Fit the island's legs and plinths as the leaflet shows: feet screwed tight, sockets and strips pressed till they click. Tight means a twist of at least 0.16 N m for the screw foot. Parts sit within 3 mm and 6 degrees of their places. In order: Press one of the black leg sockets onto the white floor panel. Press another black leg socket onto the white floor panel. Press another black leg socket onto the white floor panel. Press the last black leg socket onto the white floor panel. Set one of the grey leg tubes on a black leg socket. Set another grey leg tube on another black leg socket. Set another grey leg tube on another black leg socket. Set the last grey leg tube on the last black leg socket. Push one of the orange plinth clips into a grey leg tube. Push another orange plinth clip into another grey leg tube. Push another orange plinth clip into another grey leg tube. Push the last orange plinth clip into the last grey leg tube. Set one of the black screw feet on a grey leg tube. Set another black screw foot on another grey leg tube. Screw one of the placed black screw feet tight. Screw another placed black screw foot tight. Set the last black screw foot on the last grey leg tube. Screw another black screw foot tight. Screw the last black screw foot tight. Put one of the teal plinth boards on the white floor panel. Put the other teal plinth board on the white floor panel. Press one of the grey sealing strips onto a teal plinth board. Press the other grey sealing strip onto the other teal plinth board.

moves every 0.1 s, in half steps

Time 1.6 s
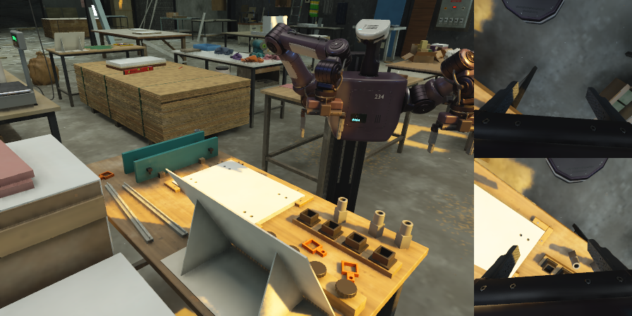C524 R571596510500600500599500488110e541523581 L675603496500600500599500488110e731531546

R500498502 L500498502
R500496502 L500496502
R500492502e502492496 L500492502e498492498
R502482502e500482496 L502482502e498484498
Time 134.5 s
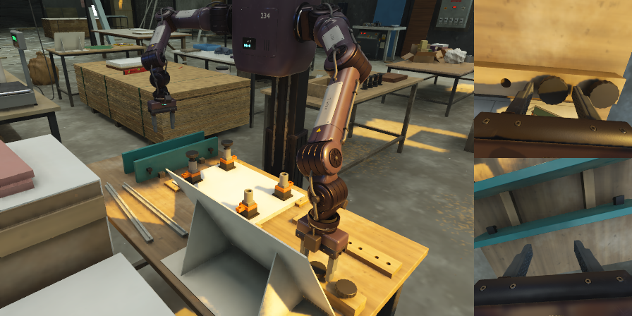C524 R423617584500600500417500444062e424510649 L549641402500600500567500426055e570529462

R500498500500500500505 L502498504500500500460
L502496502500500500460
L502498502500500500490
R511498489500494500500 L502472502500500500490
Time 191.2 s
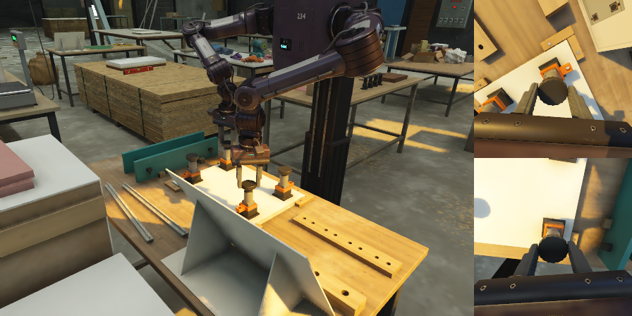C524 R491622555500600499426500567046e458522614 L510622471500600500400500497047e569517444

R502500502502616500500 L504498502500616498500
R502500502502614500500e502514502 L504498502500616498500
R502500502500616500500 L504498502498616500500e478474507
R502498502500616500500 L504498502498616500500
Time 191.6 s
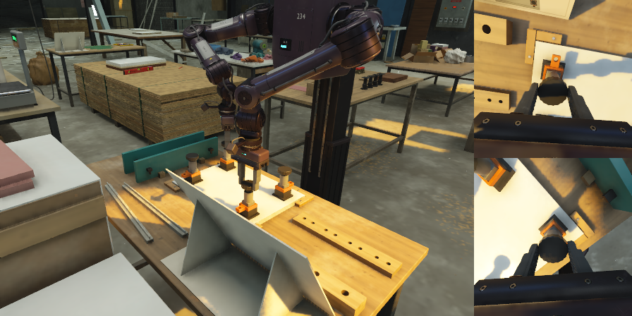C524 R491622555500600499505501600046e459526616 L510622471499600500435499576047e567512445

R502498502502616500500 L504498500498616498500
R502500502502616498500 L502500500500616498500e488486505
R502500502500616498500 L502500500500614500500e492492503
R502500502500616500500e502508498 L502498500500616500500e496502502
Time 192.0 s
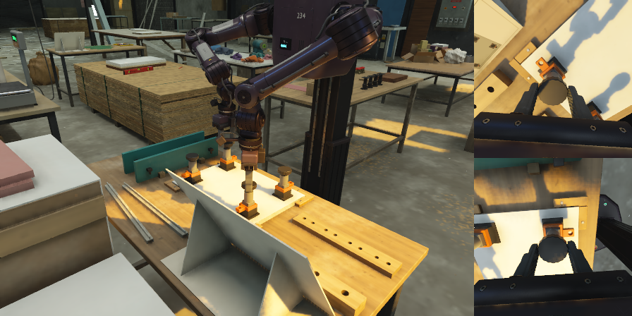C524 R491622555500600499581500559046e460529619 L510622471500600501517499598047e564508445

R502500502502616500500e495496490 L502498500498616500500e498504502
R502498502502616498500 L502498500500616500500e496502502
R502498500500616498500 L502500500500616500500e496502502
R504500502500612500500e498496494 L502500500500612500500
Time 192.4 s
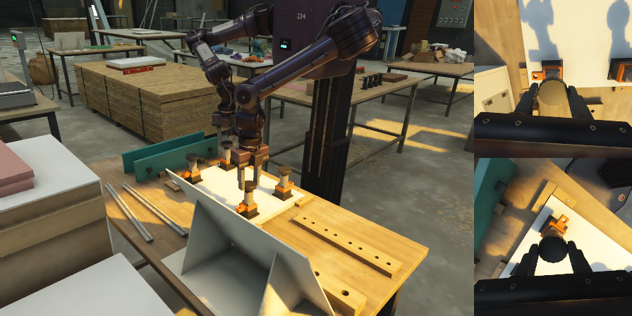C524 R491622555500600500597500475046e461530618 L510622471500600500587499548047e564509445

R502500502500602500500 L502498502500600502500e490488503
R502498500500586498500 L502498500500582502500
R502498500500550498500 L502498500500548500500
R502498502500516500500 L502498502500516500500
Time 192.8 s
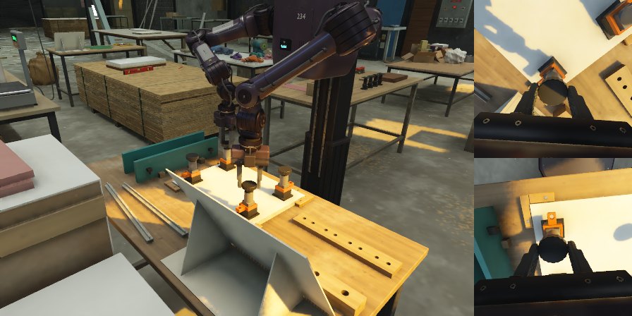C524 R491622555500600500565500424046e461530618 L510622471500600500600500491047e563506446

hold
hold
R502500500500500500514 L502498502500500500515
R502500500500500500510 L502498502500500500509
hold
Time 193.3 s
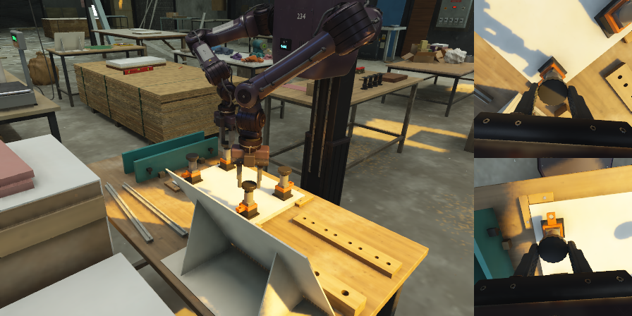C524 R491622555500600500564500424046e461530618 L510622471500600500600500490047e563506446

hold
hold
R502498502
R502498502500492500500 L502500500500492500500
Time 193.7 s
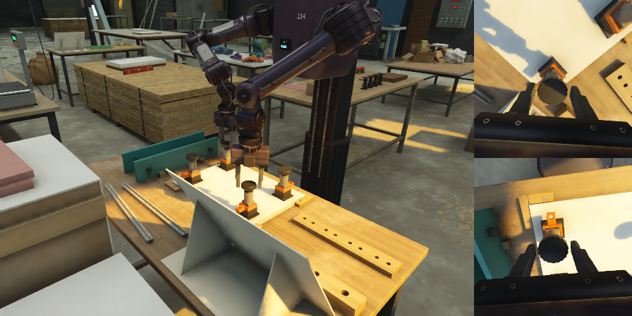C524 R491622555500600500564500423056e461530618 L510622471500600500600500490056e563506446

R502498500500452500500 L502500500500452500500
R502498500500408500500e493484489 L502498500500408500500
R502498500500388500500 L502498500500388500500
R502498500500384500500 L502500500500384500500
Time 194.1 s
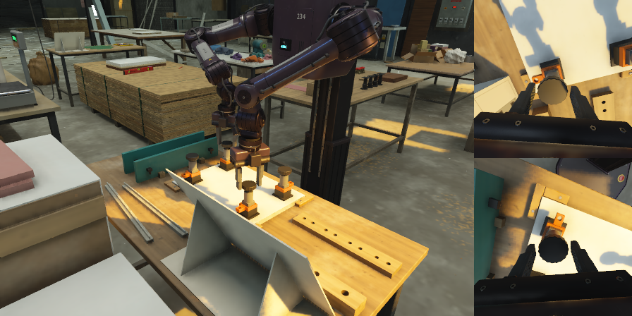C524 R491622555500600500596500472056e460528617 L510622471500600500588500547056e565510445

R502500502500384500500e495482488 L502500500498384500500
R502500502500384500500 L502498502498384500500
R502498500498384500500 L502498502500384500500
R502498502498384502500e495480488 L502500502500384500500
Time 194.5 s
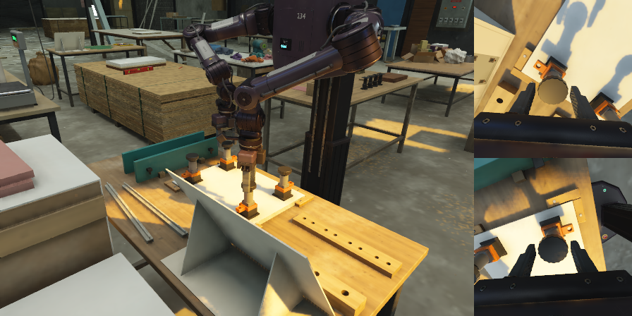C524 R491622555501600500582500557056e458524615 L510622471500600500519500598056e569516444

R502498502500384502500 L502498500500384500500
R500498500500384500500 L502498500500384502500e508518501
R502500500500384500500 L502498500498384500500
R502500502500384500500 L502500504500386500500
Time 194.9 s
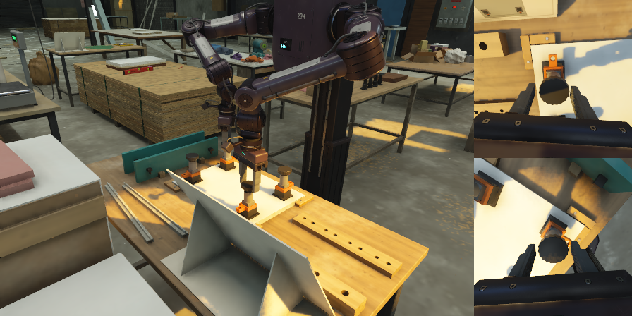C524 R491622555500600500508500600056e457520612 L510622471500600500436500577056e571521444

R502498502500384500500e495478484 L502500502500386500500
R500498502500386500500 L502498502500384500500
R502498502500386500500 L502498500500384500500e502516504
R502500500500384500500 L502498500500384500500
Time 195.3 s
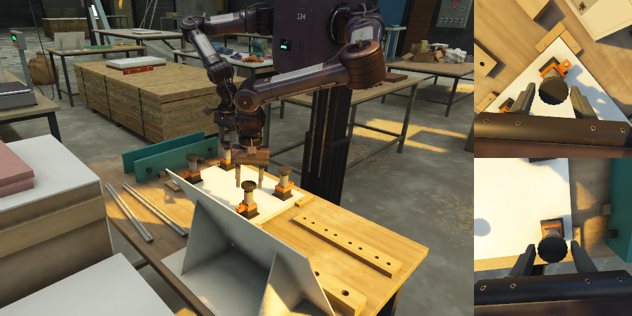C524 R491622555500600500428500569056e456515609 L510622471500600500400500499056e573525445

R502500500498384500500 L500498502500384500500
R502498502498384500500e497472484 L502500502500386500500
R502498502500384500500e499486488 L502500502500384500500e496504502
R500498500500384500500 L502498502500384500500
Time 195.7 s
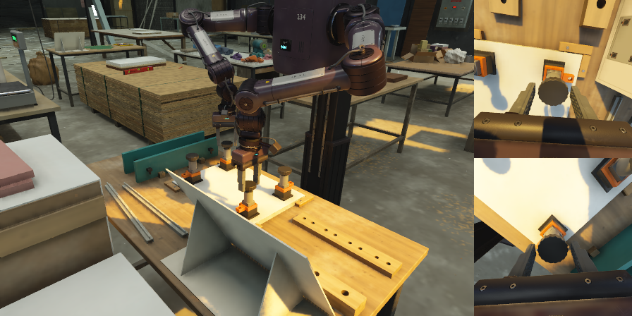C524 R491622555500600500401500488056e456511606 L510622471500600500438500422056e575529445

R502500502500384500500e500498498 L500496502500384500500e494498502
R502500502500384500500e500504502 L502500502500384500500e492496501
R502498502500386500500e500506504 L500498502500386500500
R500498502500388500500e500502502 L502498502500388500500e494500502
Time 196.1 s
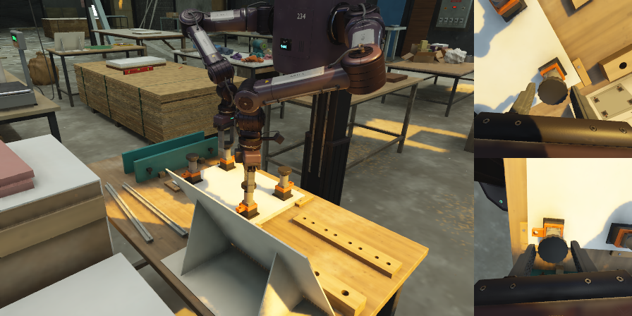C524 R491622555500600500447500416056e456511606 L510622471500600500521500402056e575529445

R502500502500398500500 L504500500500398500500
R502500500500416500500 L502498500500416500500e496502502
R502498500500452500500 L502500500500452500500
R502498502500484500500 L500498502500484500500
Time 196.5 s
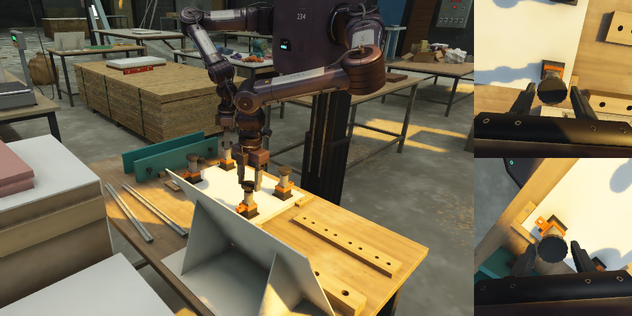C524 R491622555500600500504500400056e456509605 L510622471500600500573500431056e574529445

hold
hold
R502498500500500500486 L502498502500502500486
hold
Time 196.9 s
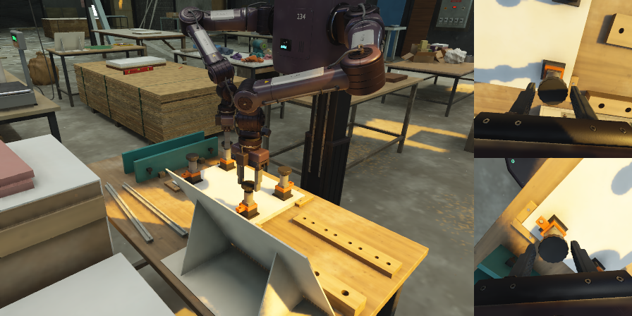C524 R491622555500600500506500400056e456509605 L510622471500600500573500432056e574529445

hold
hold
hold
hold
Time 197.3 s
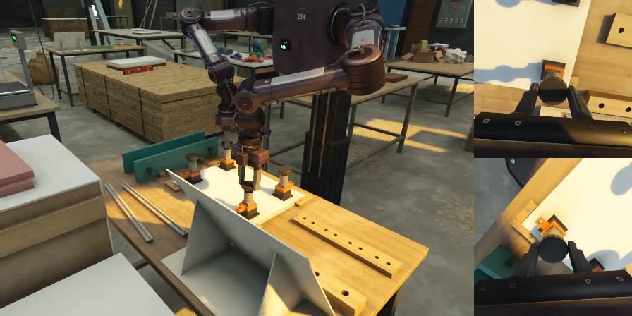C524 R491622555500600500506500400047e456509604 L510622471500600500573500432046e574529445

R502500502498508500500 L502498500500508500500
R502500502498550500493 L502498500500548500494
R502500502500594500504 L502500502500592500500
R502500502500612500500 L502500502500612500500
